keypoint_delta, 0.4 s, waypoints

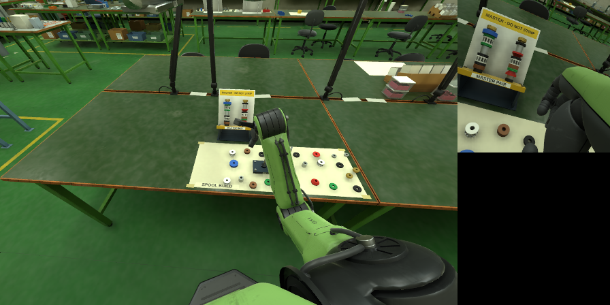R 94 444 476, -16 98 16, 31 -10 94, 25, tips 16 19 106, 16 74 107, 6 43 74, -10 40 66. Base. Head -18 48. Camera 663, 0 74 67, 100 0 0

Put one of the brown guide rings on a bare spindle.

R538638420452483520464491506t500500500i500500500m500500501r500500501 B500500500 E501499
